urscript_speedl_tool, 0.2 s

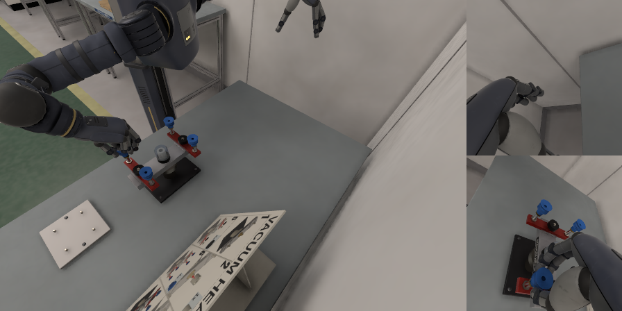R -274 435 354, 0 100 0, 87 0 50, 19, tips 15 28 124, 24 63 125, 7 62 125, -11 43 56, -22 42 50. L 209 275 717, 0 100 0, -97 0 23, 96, tips 15 12 123, 21 -106 124, 4 -106 125, -13 -107 122, -28 -104 102. Base. Camera 587, 2 78 62, 100 -3 0

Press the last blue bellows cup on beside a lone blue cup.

speedl(in_tool([0.000, 0.000, 0.003, 0.00, 0.00, 0.00]), a=5) # right
rq_move(244) # right
set_thumb([0.000, 0.000, 0.000]) # right
set_index([0.000, 0.000, 0.000]) # right
set_middle([0.000, 0.000, 0.000]) # right
set_ring([0.000, 0.000, 0.000]) # right
set_little([0.000, 0.000, 0.000]) # right
speedl(in_tool([0.000, 0.000, 0.000, 0.00, 0.00, 0.00]), a=5) # left
rq_move(0) # left
set_thumb([0.000, 0.000, 0.000]) # left
set_index([0.000, 0.000, 0.000]) # left
set_middle([0.000, 0.000, 0.000]) # left
set_ring([0.000, 0.000, 0.000]) # left
set_little([0.000, 0.000, 0.000]) # left
set_base([0.000, 0.000, 0.00])
